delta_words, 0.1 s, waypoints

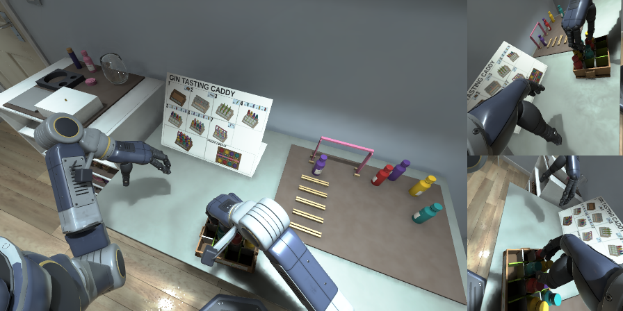R -31 574 225, 1 100 0, -64 0 77, 30, tips 15 24 124, 24 69 125, 6 69 126, -10 41 66, -21 39 60. L -249 528 352, 0 100 0, -92 0 -39, 96, tips 15 12 123, 21 -106 124, 4 -106 125, -13 -107 122, -28 -104 102. Base. Camera 711, 0 78 63, 100 0 0

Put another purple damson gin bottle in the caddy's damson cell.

R right 95 up 19 away 68 ccw 6 open 3t500499500i500500501m500502500r500500500l500500499 L right 1 away 1 ccw 1 B500500500
